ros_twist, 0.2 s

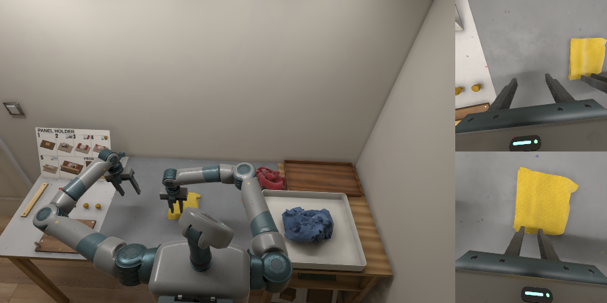R 507 199 54, 0 0 -100, 0 -100 0, 36. L 559 443 118, 0 -17 -98, 4 -98 17, 77. Base. Camera -355 -85 1349, 71 2 -70, 5 -100 2

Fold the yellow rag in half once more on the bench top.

right_twist: {linear: {x: 0.000, y: 0.000, z: -0.002}, angular: {x: 0.00, y: 0.00, z: 0.00}}
right_gripper: {position: 0.036}
left_twist: {linear: {x: 0.000, y: 0.000, z: 0.000}, angular: {x: 0.00, y: 0.00, z: 0.00}}
left_gripper: {position: 0.077}
cmd_vel: {linear: {x: 0.000, y: 0.000}, angular: {z: 0.00}}
